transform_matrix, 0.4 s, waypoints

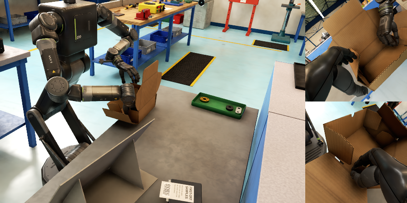R 410 -104 17, 0 -2 -100, -24 97 -2, 0, tips 19 45 121, 20 57 125, 4 54 123, -12 54 122, -28 56 109. L 300 113 112, 47 -17 -87, -82 29 -50, 81, tips 15 0 125, 21 -97 125, 4 -94 125, -13 -95 121, -27 -95 107. Base. Camera 983 -1222 776, -33 83 -46, 91 40 8
right matrix: -0.972 -0.237 0.002 0.410 -0.237 0.971 -0.024 -0.104 0.004 -0.024 -1.000 0.017; gripper: 0.000; thumb: 0.019 0.045 0.121; index: 0.020 0.057 0.125; middle: 0.004 0.054 0.123; ring: -0.012 0.054 0.122; little: -0.028 0.056 0.109
left matrix: -0.342 -0.816 0.466 0.300 -0.940 0.295 -0.174 0.113 0.005 -0.498 -0.867 0.112; gripper: 0.081; thumb: 0.015 0.000 0.125; index: 0.021 -0.097 0.125; middle: 0.004 -0.094 0.125; ring: -0.013 -0.095 0.121; little: -0.027 -0.095 0.107
base: 0.000 0.000 0.000

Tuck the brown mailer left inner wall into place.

right matrix: -0.972 -0.236 -0.003 0.407 -0.235 0.971 -0.036 -0.105 0.012 -0.034 -0.999 0.004; thumb: 0.019 0.064 0.112; index: 0.020 0.043 0.119; middle: 0.005 0.051 0.122
left matrix: -0.319 -0.714 0.624 0.311 -0.948 0.239 -0.210 0.097 0.001 -0.658 -0.753 0.092; gripper: 0.079; thumb: 0.015 0.000 0.124; index: 0.022 -0.093 0.125; ring: -0.013 -0.095 0.122; little: -0.027 -0.096 0.107
